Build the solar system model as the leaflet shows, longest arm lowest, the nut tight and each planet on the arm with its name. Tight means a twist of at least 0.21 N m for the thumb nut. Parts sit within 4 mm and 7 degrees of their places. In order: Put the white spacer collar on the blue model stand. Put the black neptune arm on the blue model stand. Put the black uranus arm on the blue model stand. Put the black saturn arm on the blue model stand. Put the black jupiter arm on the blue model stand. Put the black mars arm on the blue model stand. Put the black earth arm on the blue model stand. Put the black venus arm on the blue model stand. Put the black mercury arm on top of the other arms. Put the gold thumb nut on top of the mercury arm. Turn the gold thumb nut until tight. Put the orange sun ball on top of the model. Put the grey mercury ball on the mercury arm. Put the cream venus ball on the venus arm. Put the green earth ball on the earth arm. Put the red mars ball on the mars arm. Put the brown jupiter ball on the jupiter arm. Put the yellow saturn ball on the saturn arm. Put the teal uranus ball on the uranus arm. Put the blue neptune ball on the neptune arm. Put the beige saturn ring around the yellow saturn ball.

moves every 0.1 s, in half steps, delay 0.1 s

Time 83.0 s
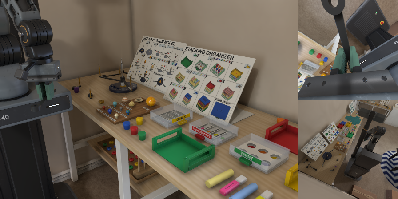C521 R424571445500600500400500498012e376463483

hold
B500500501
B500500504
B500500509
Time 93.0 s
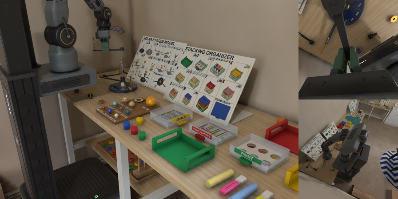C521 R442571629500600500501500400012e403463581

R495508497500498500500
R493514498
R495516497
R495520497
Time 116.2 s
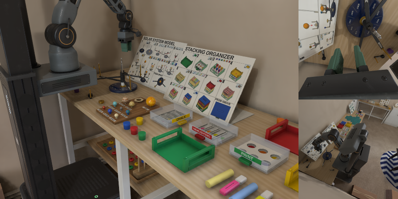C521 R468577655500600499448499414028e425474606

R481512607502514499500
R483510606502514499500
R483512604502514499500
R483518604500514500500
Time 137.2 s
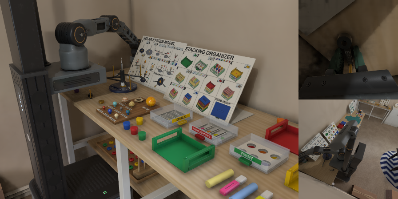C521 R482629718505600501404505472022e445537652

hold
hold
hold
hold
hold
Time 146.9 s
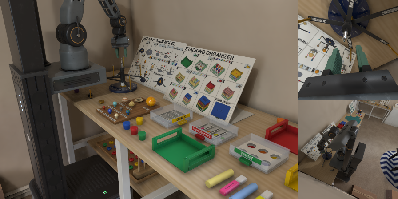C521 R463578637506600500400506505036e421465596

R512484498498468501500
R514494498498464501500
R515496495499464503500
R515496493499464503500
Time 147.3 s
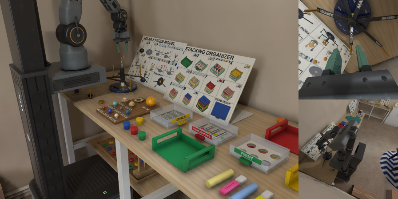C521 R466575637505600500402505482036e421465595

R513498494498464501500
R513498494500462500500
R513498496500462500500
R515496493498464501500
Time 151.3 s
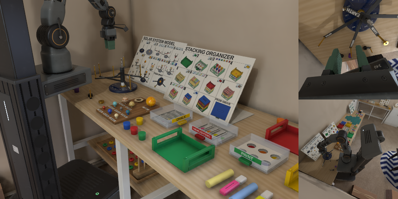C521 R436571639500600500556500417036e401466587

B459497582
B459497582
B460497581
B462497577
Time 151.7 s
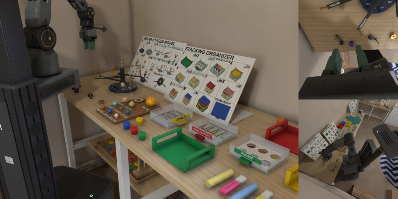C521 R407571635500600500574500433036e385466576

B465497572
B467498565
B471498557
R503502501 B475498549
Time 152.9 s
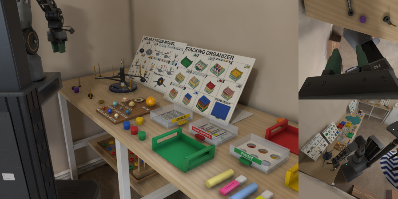C521 R378571623500600501589500454036e370466558

hold
hold
R500504500 B500500500
R500516500e500516500
R500532500e499534498
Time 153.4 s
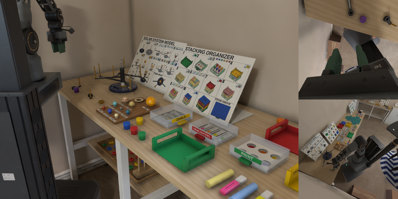C521 R377572623500600501589500454036e370467558

R500546500e500546500
R500554500e502546506
R500552500e500544506
R500544500e501542502
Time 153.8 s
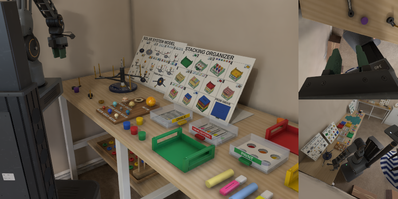C521 R377582623500600500589500454036e370477559

R500540500e499542498
R500534500e500542494
R500520500e499532490
hold
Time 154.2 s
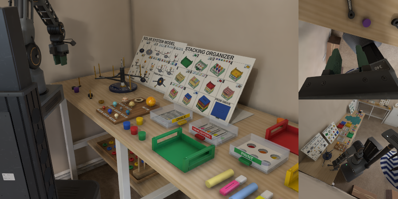C521 R377590623500600500589500454036e370485558

hold
hold
hold
R506510505
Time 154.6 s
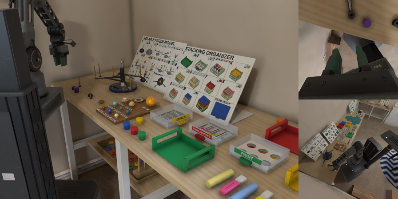C521 R377590623500600501589500454036e370485558

R509520510
R517534514
R520544517
R528556523500498500500
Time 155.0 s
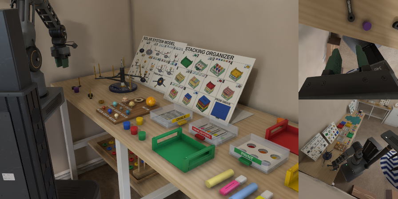C521 R380595625500600500589500454036e372487565

R531564526
R531566524
R526564523
R520558517
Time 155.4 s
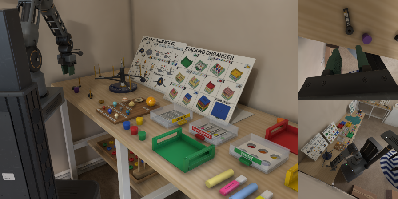C521 R387609630500600500589500454036e376494577

R514550510
R506536505
R501528502
R501522502
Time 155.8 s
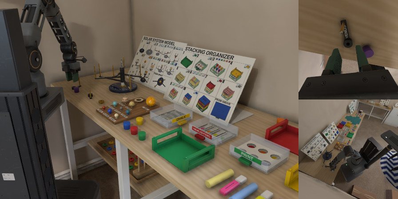C521 R388617632500600500589500454036e378499584

R501520502
R500516500
R499514498
R499510498
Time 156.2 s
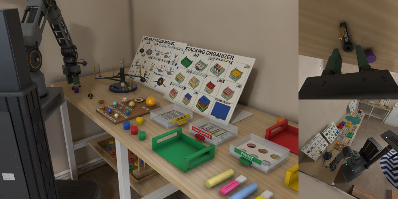C521 R388622632500600500589500454036e379501586

R500508500
hold
hold
hold
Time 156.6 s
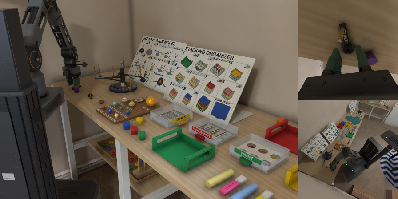C521 R388623632500600500589500454036e379502587

R500504500
R502512499
R502520499
R500522500
R498518501
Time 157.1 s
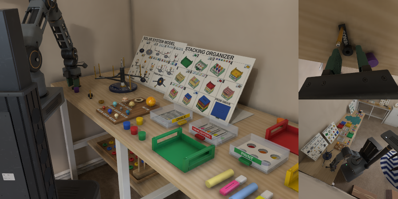C521 R388626632500600500589500454036e379504589

R500514500
hold
hold
R500500500
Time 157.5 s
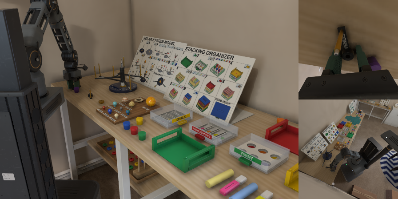C521 R388628632500600500589500454036e380505590

hold
R500500500500500500464
hold
hold
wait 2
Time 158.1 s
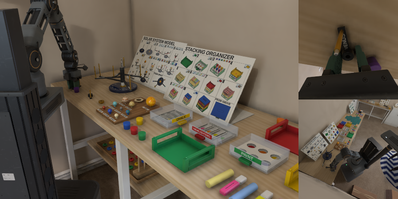C521 R388628632500600500589500454026e380505590

hold
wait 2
R500490500
R500478500
R501464502
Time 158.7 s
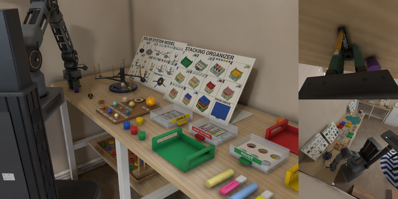C521 R388627632500600500589500454025e379503589

R503454501
R503438503
R507426502498502501500
R515416500498508501500
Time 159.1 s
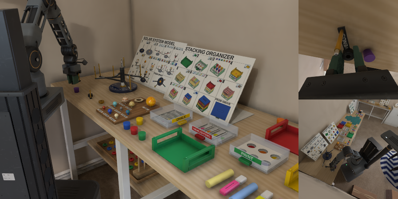C521 R389616632500600500589500454025e378497581

R524410497500514500500
R530406495500518500500
R532408496500520500500
R531410499500520500500
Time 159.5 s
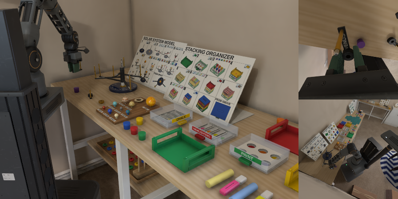C521 R394597631500600500584500445025e377490569

R534414500498520501500
R550430499498522501500
R568452495500526500500
R584470494499528498500
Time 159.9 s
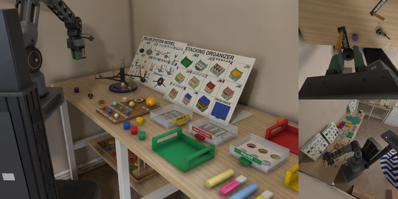C521 R405580631499600500572501431025e378487562

R594480493499528498500
R597486495500528500500
R597488495500530500500
R593490496499526498500
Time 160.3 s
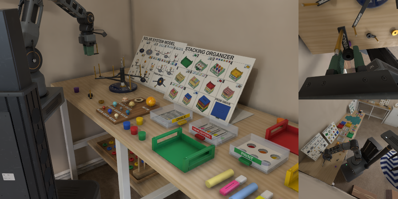C521 R422576630499600500559501419025e385489564

R596494497499522498500
R597498497500520500500
R597502497500516500500
R589504497499512498500
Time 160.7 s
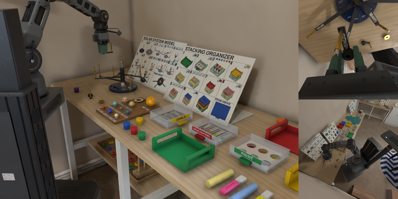C521 R445575629499600500544500410025e395494568

R580504496499510498500
R566502498501508497500
R552502498500506500500
R537502499500506500500
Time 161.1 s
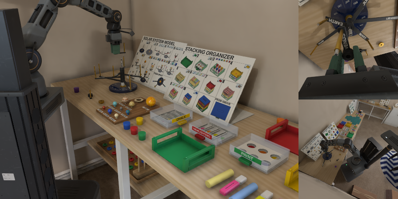C521 R459576629500600500538500408025e403499571

R527502500
R513506500
R504512501
R500516500
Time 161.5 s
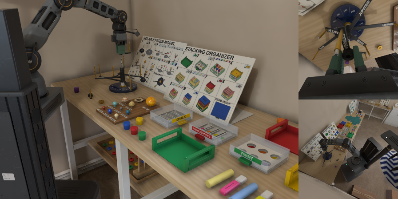C521 R463577628500600500537500407025e405501572

R500514500
R500510500
R500508500
hold
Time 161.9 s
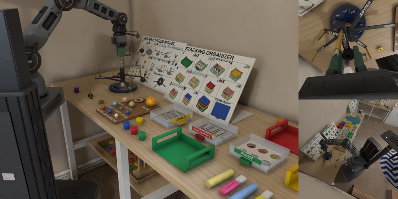C521 R463579629500600500537500407025e406502572

hold
hold
R500502500
R501506502
R501512502
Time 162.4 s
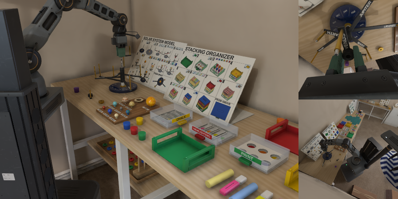C521 R463580629500600500537500407025e406502573

R501516502
R500518500
R500520500
R501520502
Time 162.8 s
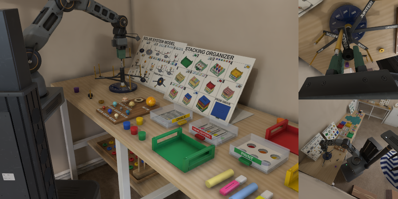C521 R463583629500600500537500407025e406503573

R499520503
R499518503
R500514500
R500508500
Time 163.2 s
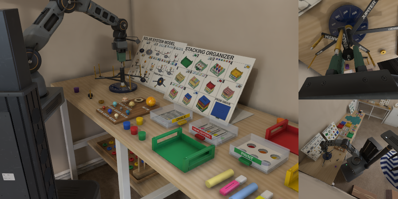C521 R463588629500600500537500407025e407505574

R500504500
hold
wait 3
R499502498
R501504497
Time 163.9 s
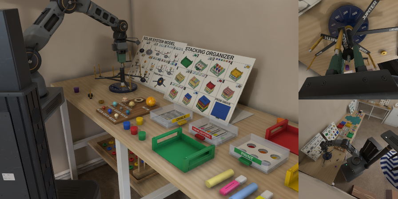C521 R463588629500600500537500407025e407505575

hold
R502504499
R499504498
R499506498
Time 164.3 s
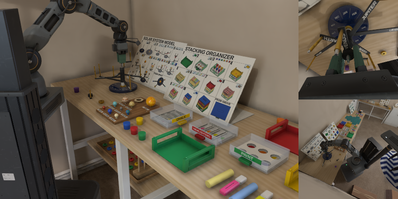C521 R463589629500600500537500407025e408505575

R502506499
R502508499
R500512500
R500518500
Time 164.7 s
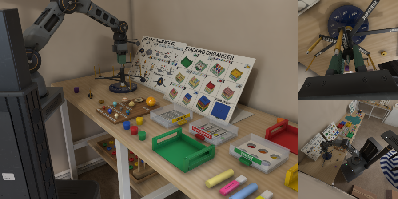C521 R463590629500600500537500407025e408505575

R502518499
R502514499
R502514499
R502514499
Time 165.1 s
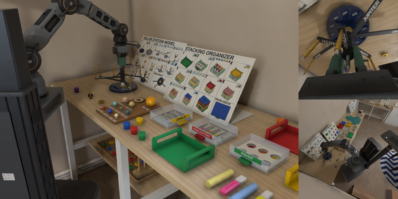C521 R463593629499600500537500407025e409506576

R502514499
R502512499
R500508500
R500504500
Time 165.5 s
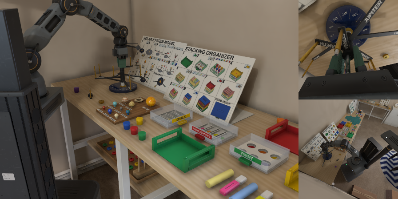C521 R463596629500600500537500407025e409507576

hold
hold
R500502500500500500515
R500502500500500500511
hold
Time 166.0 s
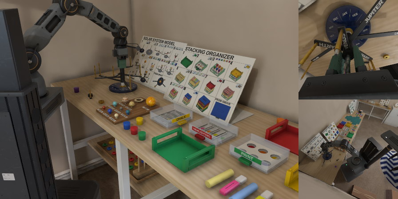C521 R463596629500600500537500407025e409507576

hold
hold
hold
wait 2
R500488500
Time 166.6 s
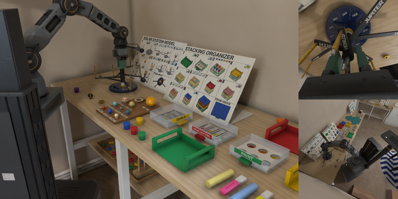C521 R463596629500600500537500407036e409507576

R501476502
R498460501
R497450499
R497438499
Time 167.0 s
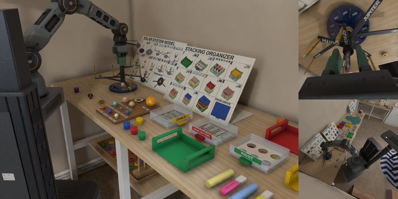C521 R462587629500600500537500407036e407505574

R495434497500496500500
R482446491500486500500
R471464480500474500500
R462478474500468500500
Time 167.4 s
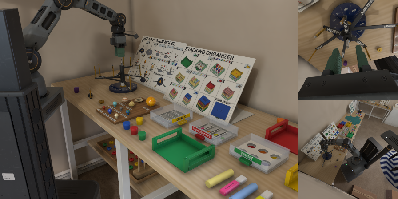C521 R459578627500600500546500411036e403499570

R459484471500466500500
R457492471498464501500
R460502473498464501500
R465512475500464500500
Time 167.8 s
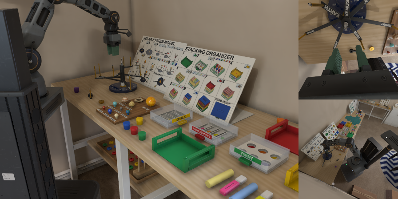C521 R451576621500600500567500425036e396493565

R467518477500464500500
R467520477500464500500
R467520477500464500500
R467522477500466500500
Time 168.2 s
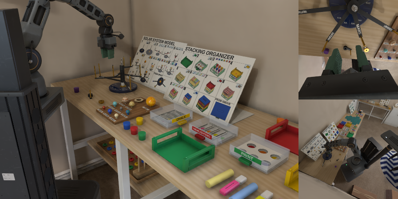C521 R443581615500600500585500448036e392490561

R467522477498466501500
R467522477498464501500
R467522477501464502500
R467522475501464502500
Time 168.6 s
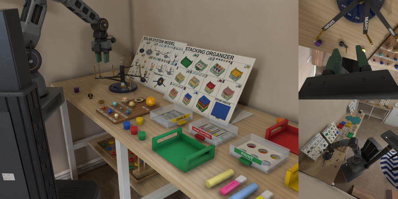C521 R436586610500600500596500471036e389488559

R467522475500464500500
R465522475500466500500
R463522476500466500500
R466526477500466500500
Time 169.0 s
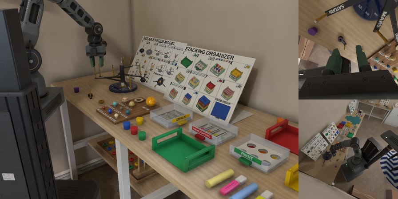C521 R430590606500600500600500493036e386487556

R467532477500466500500
R465552475500466500500
R463572476500468500500
R469578481500474500500
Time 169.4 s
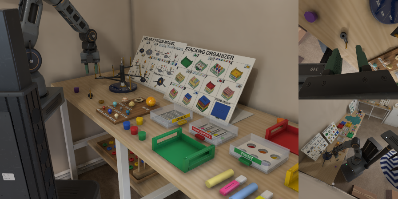C521 R423600601500600500598500518036e386487558

R477570486500482500500
R487560492500490500500
R493552498
R498538501
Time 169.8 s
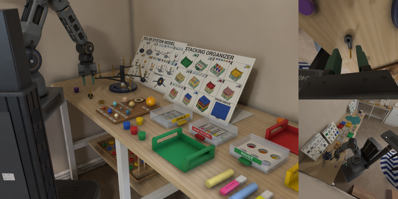C521 R419615599500600500596500527036e392491565

R500528500
R502522499
R502520499
R501516502
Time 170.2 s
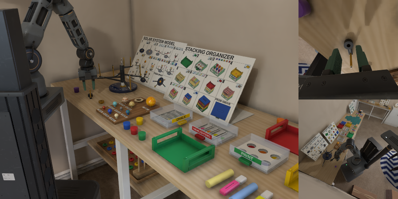C521 R419619599500600500596500526036e395494568

R500514500
R500510500
R500506500
hold
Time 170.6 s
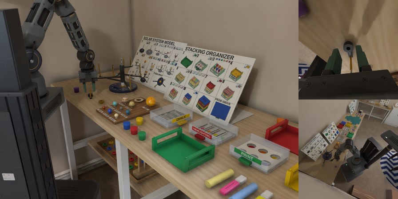C521 R419621599500600500596500526036e396495570

hold
hold
R500506500
R502514499
R500522500
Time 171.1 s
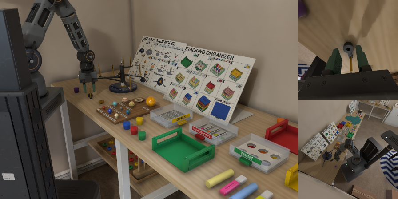C521 R420623599500600500596500526036e397496571

R500526500
R498524501
R500518500
R500510500
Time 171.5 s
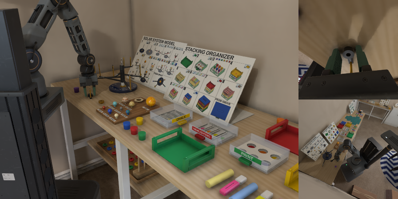C521 R419627599500600500596500526036e399499574

hold
hold
hold
R500500500500500500464
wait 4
